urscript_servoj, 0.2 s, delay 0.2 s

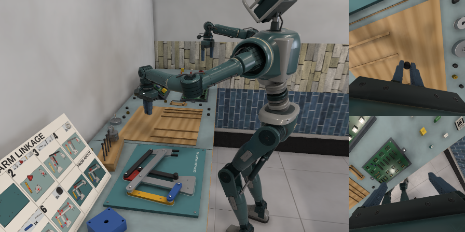R joints 89 43 -76 80 -93 103 -143, 537 -265 240, 0 0 -100, 0 -100 0, 110. L joints 57 63 -56 82 -105 91 -81, 481 443 99, 0 1 -100, 100 -9 0, 17. Torso joints 428. Base. Camera -362 1379 652, 53 -74 -42, -81 -58 -1
servoj([1.5453, 0.7431, -1.3184, 1.3943, -1.6311, 1.8004, -2.4996]) # right
rq_move(0) # right
servoj([0.9883, 1.1012, -0.9841, 1.4309, -1.8325, 1.5927, -1.4120]) # left
rq_move(215) # left
set_torso([0.428])
set_base([0.000, 0.000, 0.0000])

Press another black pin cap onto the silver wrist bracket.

servoj([1.5452, 0.7458, -1.3176, 1.3995, -1.6312, 1.7993, -2.4972]) # right
servoj([0.9886, 1.1017, -0.9843, 1.4322, -1.8328, 1.5940, -1.4112]) # left
rq_move(234) # left
set_base([-0.001, 0.001, 0.1833])
